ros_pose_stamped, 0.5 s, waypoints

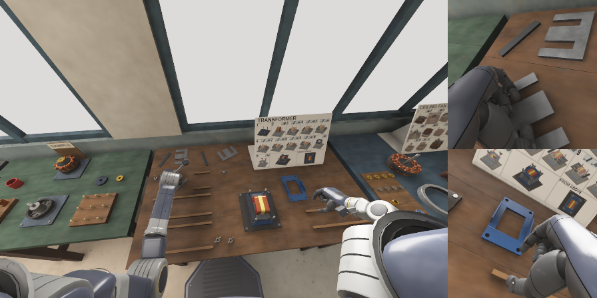R 309 -444 887, 1 18 -98, 100 -2 0, 24, tips 15 20 124, 15 74 125, 6 43 74, -10 41 66, -21 39 59. L 546 213 804, 14 -17 -97, -71 -71 2, 22, tips 16 -21 107, 17 -73 108, 6 -43 75, -10 -40 66, -21 -39 60. Base. Camera 109 -10 1543, 65 -7 -76, -10 -99 0
right_pose: {position: {x: 0.3094, y: -0.4443, z: 0.8867}, orientation: {x: -0.712, y: -0.696, z: -0.066, w: 0.063}}
right_gripper: {position: 0.0237}
right_thumb: {thumb_x: 0.0152, thumb_y: 0.0198, thumb_z: 0.1244}
right_index: {index_x: 0.0146, index_y: 0.0736, index_z: 0.1252}
right_middle: {middle_x: 0.0065, middle_y: 0.0434, middle_z: 0.0740}
right_ring: {ring_x: -0.0099, ring_y: 0.0406, ring_z: 0.0659}
right_little: {little_x: -0.0213, little_y: 0.0390, little_z: 0.0592}
left_pose: {position: {x: 0.5464, y: 0.2125, z: 0.8035}, orientation: {x: 0.918, y: -0.381, z: 0.100, w: 0.051}}
left_gripper: {position: 0.0221}
left_thumb: {thumb_x: 0.0163, thumb_y: -0.0209, thumb_z: 0.1065}
left_index: {index_x: 0.0165, index_y: -0.0728, index_z: 0.1077}
left_middle: {middle_x: 0.0064, middle_y: -0.0433, middle_z: 0.0746}
left_ring: {ring_x: -0.0096, ring_y: -0.0399, ring_z: 0.0660}
left_little: {little_x: -0.0212, little_y: -0.0388, little_z: 0.0600}
base: {forward: 0.0000, left: 0.0000, turn_left: 0.000}

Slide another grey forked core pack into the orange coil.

right_gripper: {position: 0.0239}
right_thumb: {thumb_x: 0.0146, thumb_y: 0.0198, thumb_z: 0.1244}
right_index: {index_x: 0.0144, index_y: 0.0732, index_z: 0.1252}
right_middle: {middle_x: 0.0064, middle_y: 0.0435, middle_z: 0.0741}
right_ring: {ring_x: -0.0100, ring_y: 0.0409, ring_z: 0.0659}
right_little: {little_x: -0.0211, little_y: 0.0389, little_z: 0.0588}
left_pose: {position: {x: 0.5471, y: 0.2119, z: 0.7972}, orientation: {x: 0.918, y: -0.381, z: 0.103, w: 0.049}}
left_gripper: {position: 0.0224}
left_thumb: {thumb_x: 0.0163, thumb_y: -0.0208, thumb_z: 0.1065}
left_index: {index_x: 0.0168, index_y: -0.0734, index_z: 0.1080}
left_middle: {middle_x: 0.0064, middle_y: -0.0433, middle_z: 0.0747}
left_ring: {ring_x: -0.0097, ring_y: -0.0399, ring_z: 0.0667}
left_little: {little_x: -0.0211, little_y: -0.0389, little_z: 0.0601}
